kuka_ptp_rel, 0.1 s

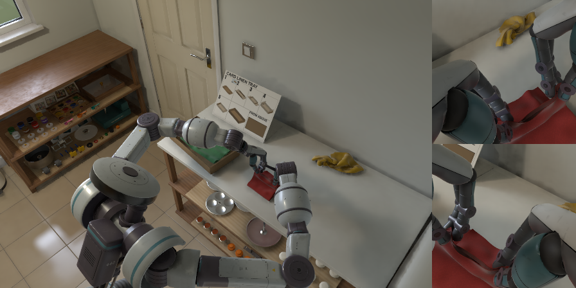R joints 114 52 -76 100 77 -63 39, 817 -173 895, -13 23 -96, 97 24 -8, 0, tips 21 47 154, 31 64 155, 6 62 156. L joints 123 31 -87 98 66 -64 67, 811 -61 895, -12 -23 -97, -98 18 7, 0, tips 22 -50 152, 30 -68 154, 6 -67 153. Torso joints 307. Base. Camera -128 -816 2293, 47 53 -71, 71 -70 -6

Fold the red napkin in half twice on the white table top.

R: PTP_REL {A1 -0.28, A2 -0.37, A3 -0.01, A4 -0.94, A5 0.44, A6 0.26, A7 -0.41}
L: PTP_REL {A1 -0.17, A2 -0.14, A3 -0.02, A4 -0.87, A5 0.87, A6 0.06, A7 -0.41}
L: GRIP(0.3)
